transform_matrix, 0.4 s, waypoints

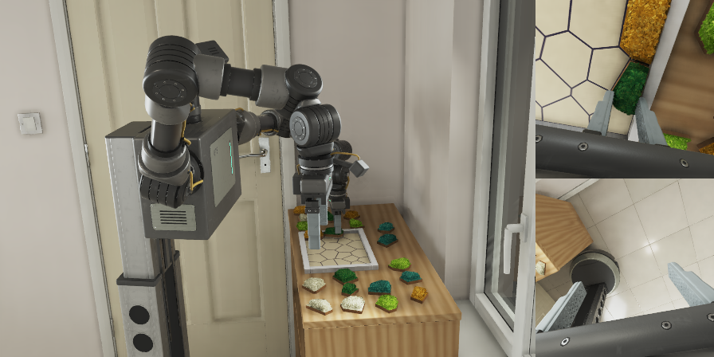R 449 -446 433, 0 0 -100, 0 -100 0, 110. L 385 527 39, 0 0 -100, -21 98 0, 30. Base. Camera 600 -1557 895, -21 93 -30, 98 20 -5
right matrix: 1.000 0.000 0.000 0.449 0.000 -1.000 0.000 -0.446 0.000 0.000 -1.000 0.433; gripper: 0.110
left matrix: -0.979 -0.205 0.001 0.385 -0.205 0.979 0.000 0.527 -0.001 0.000 -1.000 0.039; gripper: 0.030
base: 0.000 0.000 0.000

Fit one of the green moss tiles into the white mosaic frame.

left matrix: -0.979 -0.205 0.002 0.382 -0.205 0.979 0.000 0.528 -0.002 0.000 -1.000 0.034; gripper: 0.018
